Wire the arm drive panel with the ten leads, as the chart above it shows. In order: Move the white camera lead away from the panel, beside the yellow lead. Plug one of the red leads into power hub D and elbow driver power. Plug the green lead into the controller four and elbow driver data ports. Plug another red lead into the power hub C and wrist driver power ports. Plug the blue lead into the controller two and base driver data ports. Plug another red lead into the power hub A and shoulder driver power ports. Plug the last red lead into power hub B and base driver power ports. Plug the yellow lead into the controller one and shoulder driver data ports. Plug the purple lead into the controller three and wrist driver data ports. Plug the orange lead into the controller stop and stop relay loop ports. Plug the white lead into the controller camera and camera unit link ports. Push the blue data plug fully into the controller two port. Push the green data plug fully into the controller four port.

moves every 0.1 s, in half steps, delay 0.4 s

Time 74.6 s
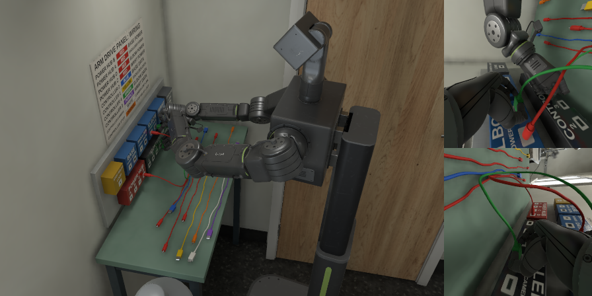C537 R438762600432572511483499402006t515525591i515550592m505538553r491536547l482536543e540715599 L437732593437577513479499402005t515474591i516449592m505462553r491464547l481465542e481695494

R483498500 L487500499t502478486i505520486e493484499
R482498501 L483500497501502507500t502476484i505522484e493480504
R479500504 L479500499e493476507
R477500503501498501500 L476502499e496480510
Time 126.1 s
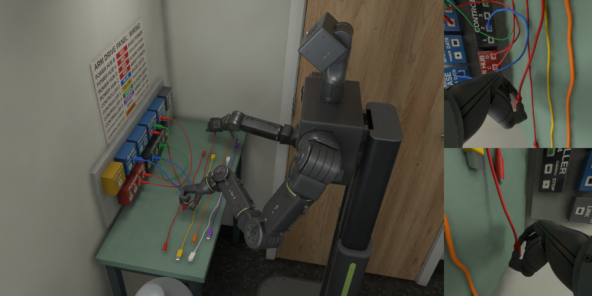C537 R491770645499568573400500498003t515528590i516550591m506537554r492535550l482534545e583736586 L466770516454568443577500437003t514473590i515451591m505463554r492466550l482467545e534735457

R479394465518460504500i500496499r499501499l500501499 L484416499496526507500
R477386460520456506500t500505498i500495498 L483406500494528508500
R474386452520454506500t501506498m500500499r500501498l500501499 L482404499494530508500e480490477
R469406427517458506500t501507497i501494497l500500499 L480408494493530507500t501496499r500499499l500499499e494498483
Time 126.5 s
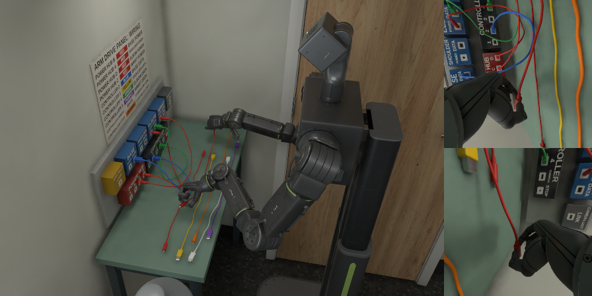C537 R489764643492565575401500490003t515528590i516550591m506537554r492535550l482534545e585735588 L465765516450567445574500433003t514473590i515451591m505463554r492466550l482467545e533735455

R463432398513464504500t501508496i501493497l500500499 L479420487494532506500i501504499e499498479
R457454376510468504500t501509496i501492496 L475444475496532507500t501495498i501505498r500499499
R455468361507472504500 L472470460497532508500t501494497m500500499r500499499l500499499
R455476359506474506500m500500499 L469492449497532508500t501493496i501506497r500499498
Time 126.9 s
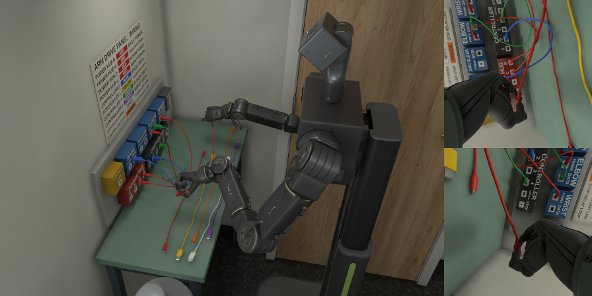C537 R484745637471556578406500466003t515528590i515549592m506537554r492536548l482535544e591729600 L461749517439563453562501421003t514472590i515451591m505463554r492466550l482467545e529733450

R455480359506476506500 L467502445497534506500t501492496i501507497l500499499
R456482360506476506500 L467506445497534506500t501495498i501504498m500499499
R457482359506476506500t501508496i501493497 L467510448499534504500t501496499i501503499
R456480357504476504500i501492496 L470514462499534504500t501496498i501504498
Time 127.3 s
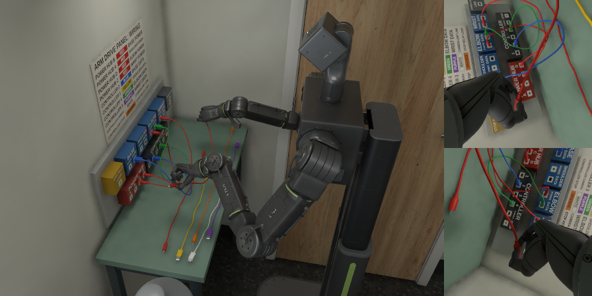C537 R478738621459551575413500452003t515528590i515549592m506537553r492536547l482535543e588729599 L458741515430560461549500413003t514472590i515451591m505463554r492465549l482466544e528732445

R456480357504476504500i501493497e443520444 L470516479500534503500m500501501r500500501
R455482359504476504500t501505497i501496498r499501499e441518441 L472522500501534499500t501495498
R455484361504474504500t501506497i501495498e441514441 L475526517501534496500t500494498i500505498r500499500
R453484366504472501500t501505498e436504453 L475528531501534493500t501493497i501506497m500500499
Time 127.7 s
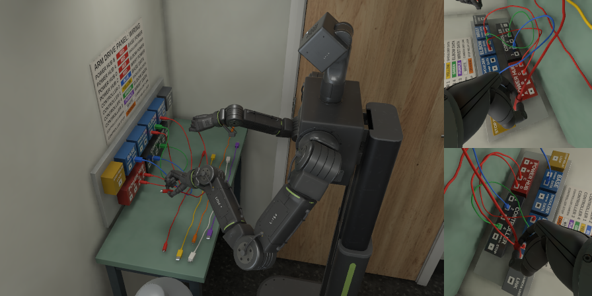C537 R470735599448547571419500441003t515528590i515549592m506537552r492536547l482535543e582733592 L452742507422557474532500405003t515472590i516451592m505462553r492464547l482465543e526727431

R452486378501468499500t501506497 L476528538500536492500t501492497i501507497
R452490410497464492500t501507497i501494497 L476528541500536492500t501492496i501508496
R453496442491460483500t501508496i501493496 L476528541500534492500
R455500469487456479500t501509496 L475530537501532487500
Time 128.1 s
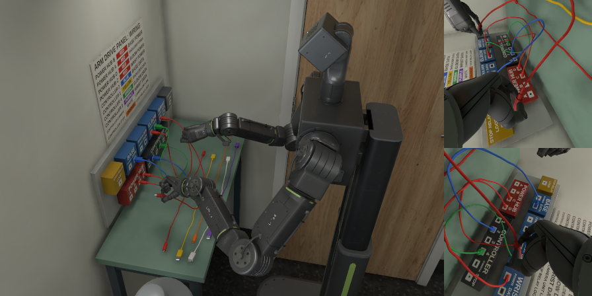C537 R462732576438545565427500431003t515528590i515549592m506537552r491536547l481535543e573736583 L447745506419557488514500401002t515472590i516451591m505463554r492464548l482465543e522722424

R456502485487456476500 L472530531500528483500
R458502489486454475500 L469528523499524476500
R458500489486454475500 L467526513496518473500
R455500489486454475500 L466524506494516469500
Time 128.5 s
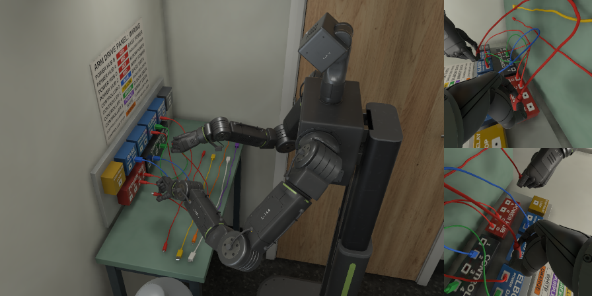C537 R453731558429548551443503418003t515528590i515549592m506537552r491536547l481535543e559732583 L443751513421561505493500400002t515472590i515451592m505463553r492464548l482465543e512714426

R455500489487456476500e428440519 L465524501493514470500
R452498494487462473500e424442500 L458522506494512472500
R451494499487470473500 L456520510497510475500
R453492501490480473500 L456516513499508482500
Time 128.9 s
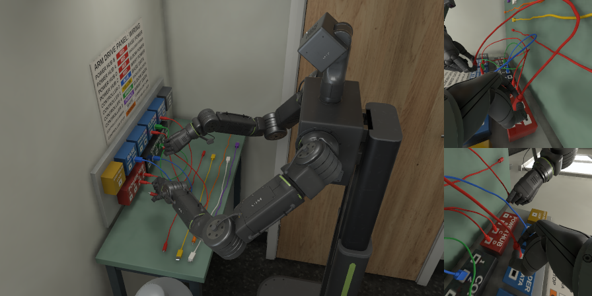C537 R447732555426559532462503407002t515528590i515549592m506537552r491536547l481535543e552726590 L439756517429569514481500402002t515472590i515451591m505463553r492464548l482465543e504705429

R458492503491488475500 L462512513500506489500
R469492503496494479500 L472508509
R479494504497498486500t500505497i501495498 L482504507
R490494501i501496498l500500499 L492502503t501495498i501505498m500499500r499500499
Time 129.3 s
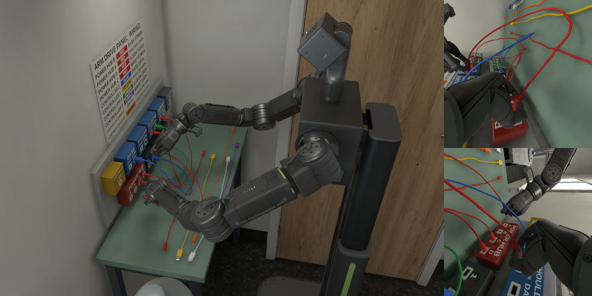C537 R439733553430571513483501401002t515528590i515549591m506537552r491536547l481535543e540717592 L432760518441579515475500403002t515472590i515451591m505463553r492464548l482465543e498699438

Rt500503498i501497499m500500501l501500500 Lt501497499i501503499
Rr500499501 Lm500500501r500501500
Ri500497499m500500502l501500501 Lr500501501l500501501
Lm500501502
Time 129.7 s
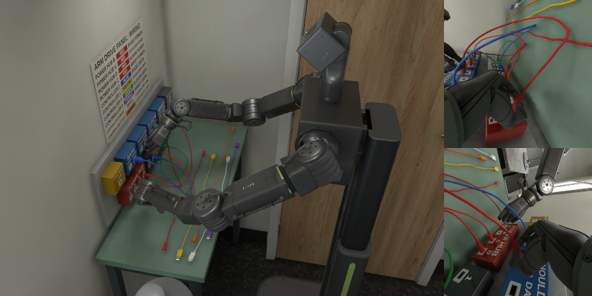C537 R433733554439579506489499401002t515528590i515549591m506537552r491536547l481535543e532710589 L426762520446582517472501404002t515472590i515451591m505463553r492464548l482465543e497701447

hold
hold
hold
L506496500
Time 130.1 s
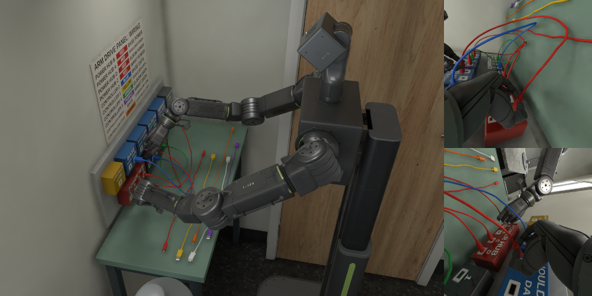C537 R432732554440580506488499401003t514528590i516549592m506537554r491536548l482535543e531709588 L426763520446582517472501404003t515472590i516451592m505462553r491464547l482465543e497701449

R504498501 L504494501
hold
hold
hold
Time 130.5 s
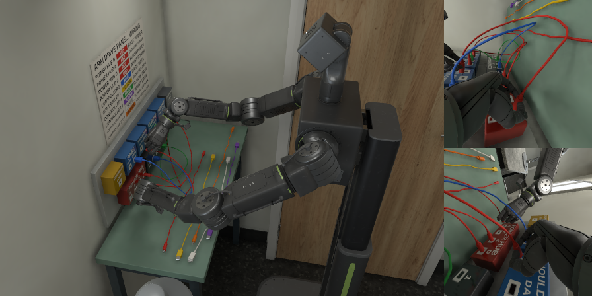C537 R432732554440580506488499401003t514528590i515549592m506537554r491535548l482535544e531709588 L426763520445582517472501404003t515472590i516451592m505463555r491465548l481466544e497701449

R500498500500504494500 L501498499499498493500
R500498500500508489500 L500496500494496486500
R499498501500512486500 L499496499493496482500
R499498501500510489500 L499496501493496482500
R496498501500508492500 L496498501
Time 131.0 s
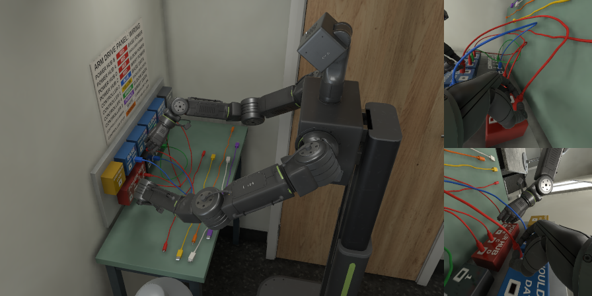C537 R432732554440580506488499401003t514528590i515549592m506537554r491535548l482535544e531709588 L426762520445582517472501404003t515472590i516451592m505463555r491465548l481466544e497701448

R493498501 L494498503
R490496501 L492498500
R489496500 L490496501
R489498500 L492496500
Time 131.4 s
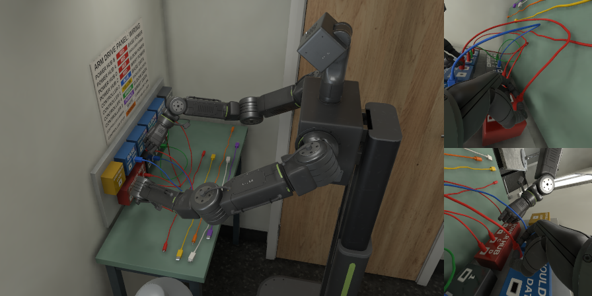C537 R432733555445583509484500401003t514528590i515549592m506537554r491535548l482535544e529708588 L425762520452587513474501403003t515472590i516451592m505463555r491465548l481466544e496699452

R490498501 L493496501
hold
hold
hold
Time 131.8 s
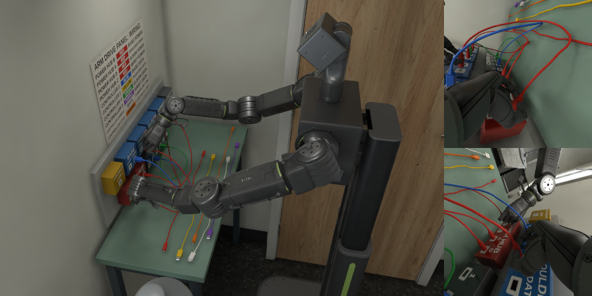C537 R430733555447584510482500402003t514528590i515549592m506537554r491535548l482535544e527706586 L424763520455588512475501403003t515472590i516451592m505463555r491465548l481466544e496698457

Lt499496498i500505497l501500500
Rt500504498i501496497 Lt499495498m500499499
Rt500505498i501495497m500500499 Lt499494498i501506497r500499499l500499499
Rt500506497i501494497 Lt499493497i501506496m500499498
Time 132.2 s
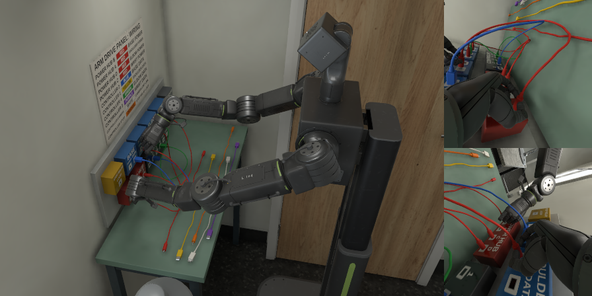C537 R429732555447584510482500402003t515528590i515549592m506537554r491535548l482535544e526705586 L422762521455588512475500403003t516472590i516451592m505463555r491465548l481466544e496698460

R501498499501500501500t500504499i501496499r500501499l500500499 L501498499500500503500t500492497i502508496m500500499
R500498500503498508500t500505498i501496498m500500499 L501498499503500511500
R500500500503498517500t500506498i501495498 L500498497503502523500
R500500500504498524500t500507497i501494497 L503498497506504531500t499492496
